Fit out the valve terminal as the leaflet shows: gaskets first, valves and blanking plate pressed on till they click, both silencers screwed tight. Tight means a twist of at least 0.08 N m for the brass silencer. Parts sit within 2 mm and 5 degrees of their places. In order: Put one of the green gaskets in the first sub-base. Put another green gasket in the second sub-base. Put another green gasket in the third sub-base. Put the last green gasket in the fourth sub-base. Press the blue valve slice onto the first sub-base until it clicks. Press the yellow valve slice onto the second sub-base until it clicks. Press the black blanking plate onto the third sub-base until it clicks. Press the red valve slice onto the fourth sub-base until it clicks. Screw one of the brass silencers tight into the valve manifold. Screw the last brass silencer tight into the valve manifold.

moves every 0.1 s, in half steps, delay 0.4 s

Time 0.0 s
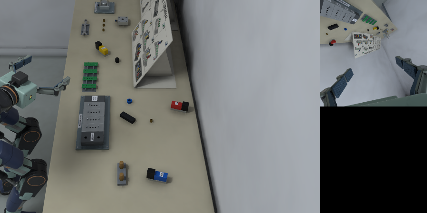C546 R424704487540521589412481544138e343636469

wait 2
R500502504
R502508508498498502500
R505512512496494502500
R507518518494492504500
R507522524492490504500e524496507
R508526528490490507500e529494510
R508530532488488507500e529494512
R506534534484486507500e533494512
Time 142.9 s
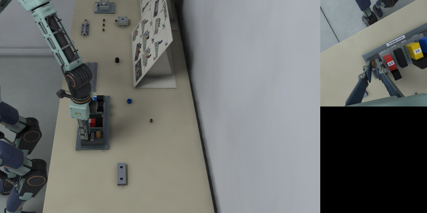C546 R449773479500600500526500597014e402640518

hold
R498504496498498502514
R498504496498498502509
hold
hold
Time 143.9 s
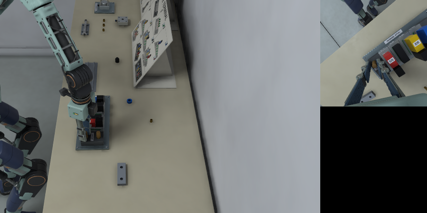C546 R449773478499600499529501596023e402641518

R500500502500392502500
R500500500500390502500
R500500498502392500500e484498461
R500500500502390500500
R500498500502392500500
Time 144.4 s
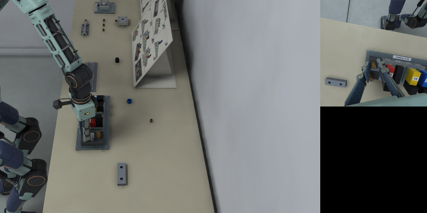C546 R449774479499600499433500574023e399639510

R500500502500392500500
R500500500500392500500
R500500500500392502500
R500500500502394502500e486504461
R500500502502392500500
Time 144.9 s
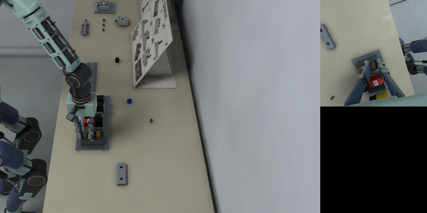C546 R449773478499600498400499493023e395638502

R500500500502394500500
R500500502500394500500
R502500500500394500500
R500500500500392500500e485510459
R500500500500392500500
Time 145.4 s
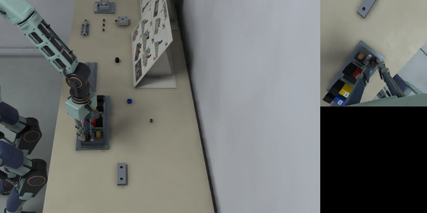C546 R448773478500600498463499407023e391639492

R500500500502392500500
R500500502502392500500
R500500500500392500500
R500500500500392500500
R500500500500392500500
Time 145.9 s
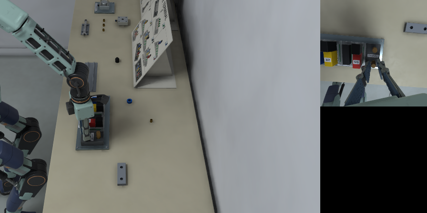C546 R449773478500600499559499419023e387642482

R500500500500392500500e483522459
R498500500500392500500
R500500500500392500500
R502500500500416500500
R500500500500460500500
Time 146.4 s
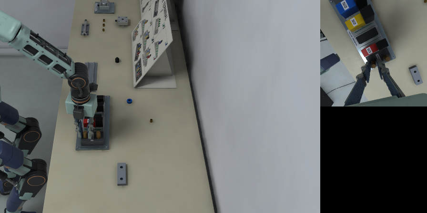C546 R449774478500600499600500507023e383646472

hold
hold
R500500500500502500477
hold
hold
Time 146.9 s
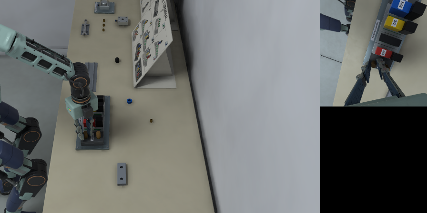C546 R449773478500600499579501562023e381650466

hold
hold
hold
R500500500500524500500
R500500500500566500500
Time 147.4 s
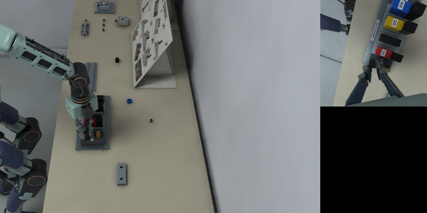C546 R449773478500600499579501561015e381650467

R500502500500598500500e512482527
R500502500500608500500
R500502500500608500500
R500502500500610500500
R500502500500608500500
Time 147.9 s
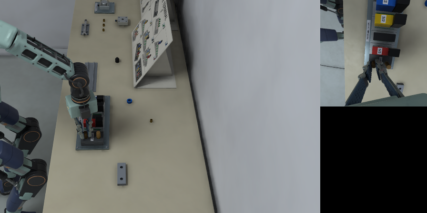C546 R449773478500600499594500533014e382648469

R498502500500608500500
R498502498498606502500e514490535
R498502498498608502500
R498502498500608502500
R498504498500608500500
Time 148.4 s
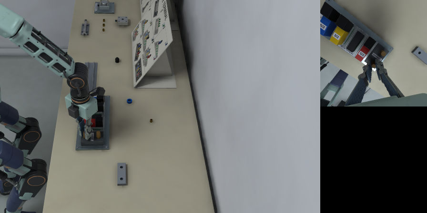C546 R449773478501600499571499429014e386642481

R498504498498610500500
R498504498498608502500
R498504498500608502500e516496529
R498504498498606500500
R498504498498606500500
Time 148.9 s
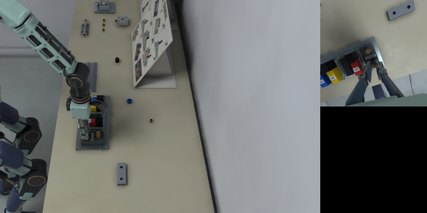C546 R449773478501600499478499403014e390639490

R498504498498608502500
R498504498498608502500e514502529
R498504498498608500500
R498504498498608500500
R498504498498608500500
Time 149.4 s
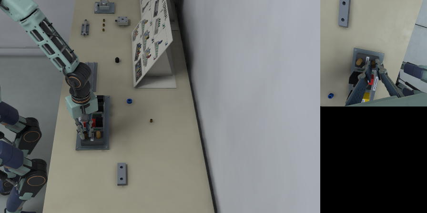C546 R449773478500600499406499467014e394638499

R498504498498610500500
R498504498498608500500
R498504498498608500500
R498504498498608500500e516506529
R498504498498608500500
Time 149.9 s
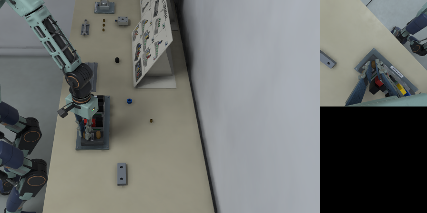C546 R449773479499600499422500563014e398639508

R498504496498608500500
R500504496498584500500
R500504496498540500500
hold
hold
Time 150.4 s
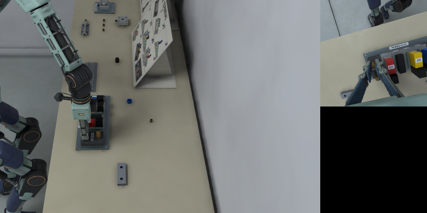C546 R449773479500600500513500599014e401640516

R500504496498498502514
R500504496498498502512
hold
hold
R498502502500492500500
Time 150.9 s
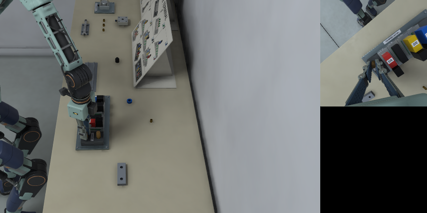C546 R449773479500600500531500595017e402641518

R498502500500456500500
R500500500500414500500
R500498500500396500500e484492463
R500498500502392500500
R500500500502392500500
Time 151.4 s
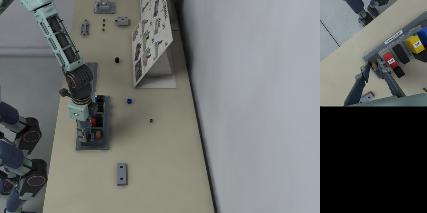C546 R448774478499600499517501599027e402641517

R502500500500392500500
R500500502500394502500
R500500500502392502500
R500500500502390500500
R500500500502392500500e484498463
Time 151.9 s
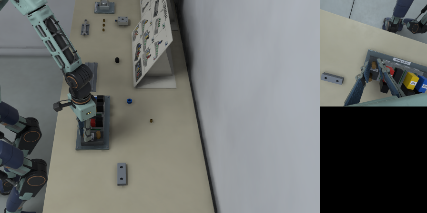C546 R449774478499600499426501568026e398639508

R500500502500392500500
R500500500500394500500
R500500500500394500500
R500500500502394502500
R500500500502392502500
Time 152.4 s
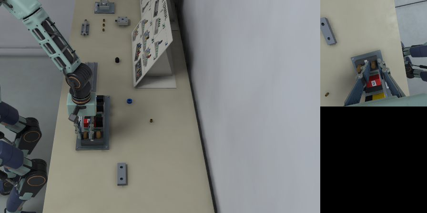C546 R449774478499600498404499473026e395639499

R500498500500392500500e483506459
R500500502500394500500
R500500500502392500500
R500500500502394500500
R500500500500392500500
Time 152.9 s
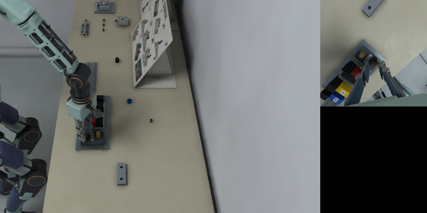C546 R449774478500600498472498404026e391639490

R500500500500392500500
R500500500500392500500
R500500500502392500500
R500500502502392500500e485522457
R500500500500394500500
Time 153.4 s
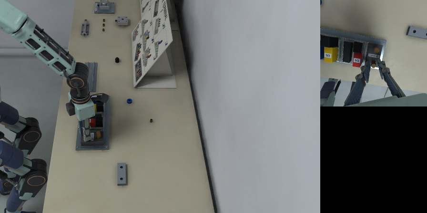C546 R449774478500600498559499419026e388641483

R500500500500394500500
R500500500500394500500
R500500500500400500500e486526463
R500502500500436500500
R500504500
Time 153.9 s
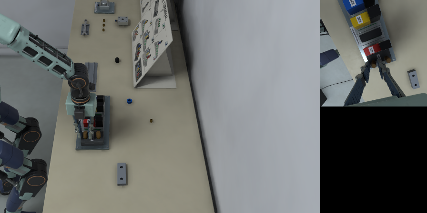C546 R448774478500600499600500507026e384646473

R500506502
R500506500
hold
R500502500
R500500500500500500474
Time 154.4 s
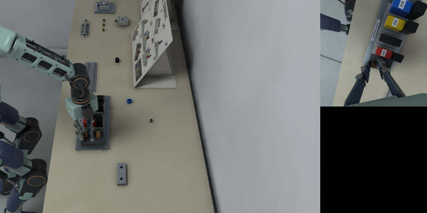C546 R449774478500600499579501561026e381651466

R500500500
hold
hold
hold
hold
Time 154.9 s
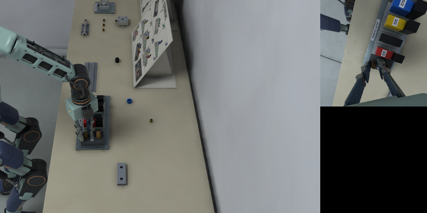C546 R449775478499600499579501561022e382651466

R500500500500508500500
R500500500500544500500
R500500500500584500500
R500500500500604500500
R500502500500610500500
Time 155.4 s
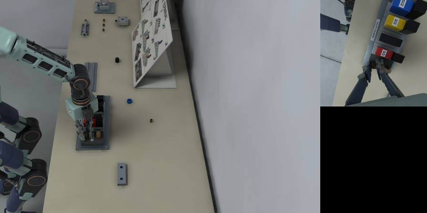C546 R449775478500600499580501559016e382651466

R500502500500610500500e514480535
R500502500498606500500
R498502500498608500500
R498502500500608500500
R498502500500608500500e514490533
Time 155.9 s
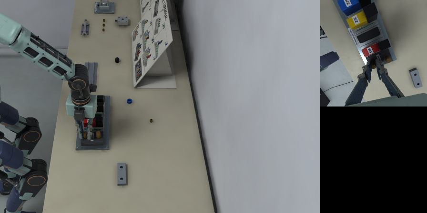C546 R449775478500600499598500482016e384646473

R498502500498606502500
R498502500498606502500
R498502498498610500500
R498502498498610500500
R498502498498608502500e514496531
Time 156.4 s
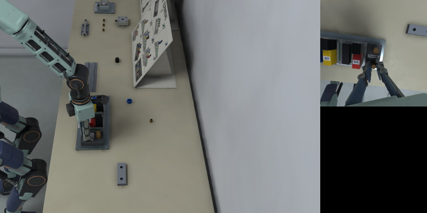C546 R449775478500600499528499404016e389641485

R498502498498608502500
R498504498498606500500
R498504498498608500500
R498504498498608500500
R498504498498610500500
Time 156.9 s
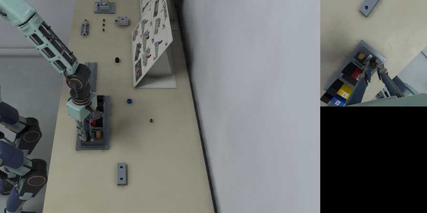C546 R449775478500600499433499425016e393640494

R498504498498608502500
R498504498498606502500e514504527
R498504498498608500500
R498504498498608500500
R498504498498608500500
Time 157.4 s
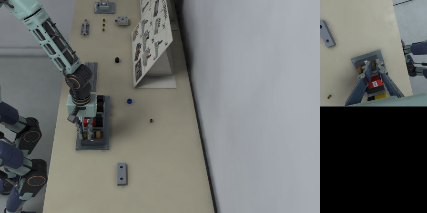C546 R449775479500600499402500518016e397639504

R500504500498610500500
R502504498498608500500
R502504498498608500500
R502502498498604498500e514506527
R502502496498564498500
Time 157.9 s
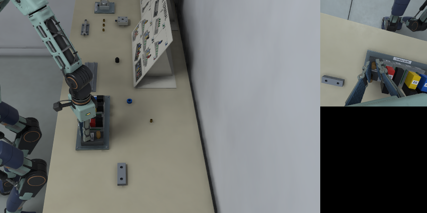C546 R448775479499600499463500593017e400640512

R500502496500524500500
hold
hold
R500502496498500500515
R500502496498500500510
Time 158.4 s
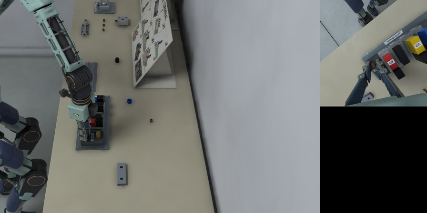C546 R449775479499600500530500595017e403641518

hold
hold
R500496500
R500478500
R500458500
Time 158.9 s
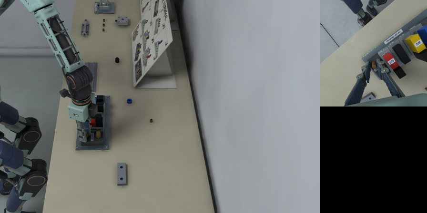C546 R449775478499600499531501595027e403642518

R498438500
R494426500
R480416499
R466414498500500500540
R458412497500500500540
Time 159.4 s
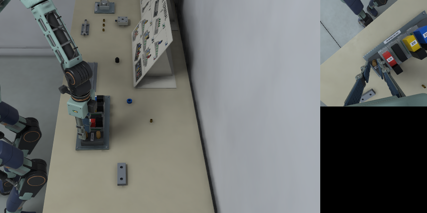C546 R448767478499600499531501595027e399638519

R458418497500498502540
R466436498500498502540
R476456497500500502540
R486476499500500502540
R496492498500500502540
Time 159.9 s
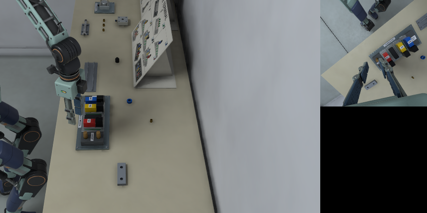C546 R439744478500600499530501595052e380626522

R500500500502500502540
R500502500500500500529
R500500500500500500500
hold
hold
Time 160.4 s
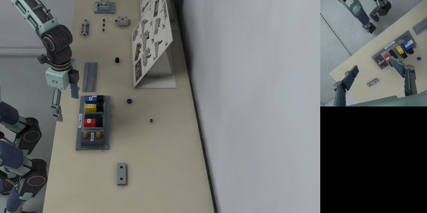C546 R436738477499600499530501595116e374624522

hold
hold
hold
hold
hold
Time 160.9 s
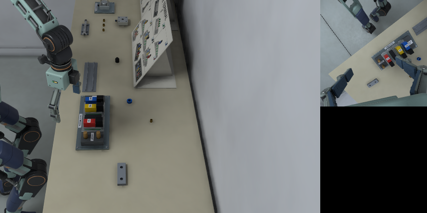C546 R436738478499600499530501595138e375624522

hold
hold
hold
hold
hold
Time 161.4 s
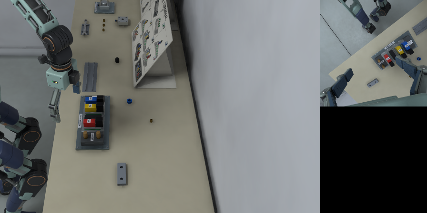C546 R436738478499600499530501595138e375624522

done
